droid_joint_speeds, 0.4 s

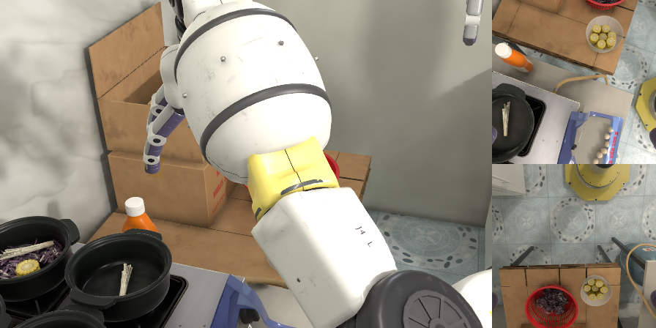R joints 140 14 -93 89 -42 100 142, 467 0 639, 0 0 -100, -45 89 0, 202, tips 29 -117 235, 29 116 235, -29 116 235, -29 -116 235. L joints 146 75 -112 97 -64 98 -108, 600 621 551, 28 -27 -92, -69 -72 0, 202, tips 30 117 235, 29 -116 234, -29 -117 234, -29 117 235. Torso joints 533. Camera -47 1164 1039, 63 -57 -53, -70 -72 -5

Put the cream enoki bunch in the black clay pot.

done
